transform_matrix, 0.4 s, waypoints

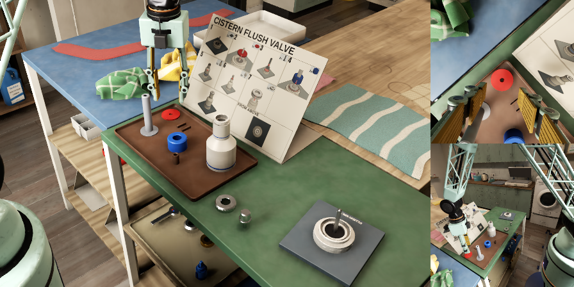R 690 178 95, -1 0 -100, 55 -84 0, 64. Camera -86 -675 793, 60 52 -61, 66 -76 0
matrix: 0.838 0.546 -0.005 0.690 0.546 -0.838 0.000 0.178 -0.004 -0.003 -1.000 0.095; gripper: 0.064

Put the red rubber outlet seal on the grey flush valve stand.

matrix: 0.692 0.722 0.003 0.691 0.722 -0.692 0.003 0.178 0.004 0.001 -1.000 0.037
